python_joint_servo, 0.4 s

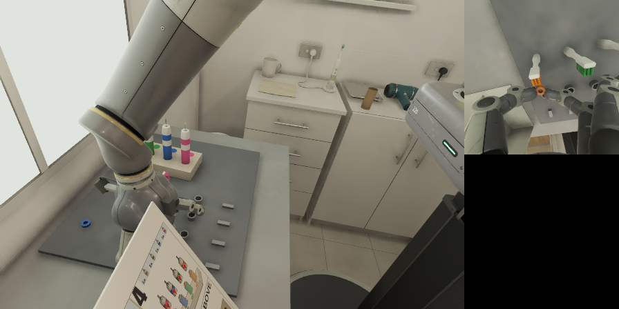R joints -35 66 -29 89 30 53 76, 592 151 48, -14 1 -99, -25 -97 3, 11, tips 0 -20 158, 30 113 167, 0 15 160, -30 115 164. Torso joints 905. Base. Camera 429 451 523, 9 -81 -58, -98 -18 10
arm.servo_j([-0.616, 1.151, -0.502, 1.551, 0.516, 0.923, 1.327])
arm.gripper.move(0.011)
arm.move_thumb(0.000, -0.020, 0.158)
arm.move_index(0.030, 0.113, 0.167)
arm.move_middle(0.000, 0.015, 0.160)
arm.move_ring(-0.030, 0.115, 0.164)
torso.move(0.905)
base.move(0.000, 0.000, 0.000)

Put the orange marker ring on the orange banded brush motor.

arm.servo_j([-0.588, 1.010, -0.544, 1.613, 0.375, 1.001, 1.106])
arm.gripper.move(0.000)
arm.move_thumb(0.000, -0.017, 0.157)
arm.move_index(0.030, 0.112, 0.167)
arm.move_middle(0.000, 0.010, 0.158)
arm.move_ring(-0.030, 0.106, 0.171)
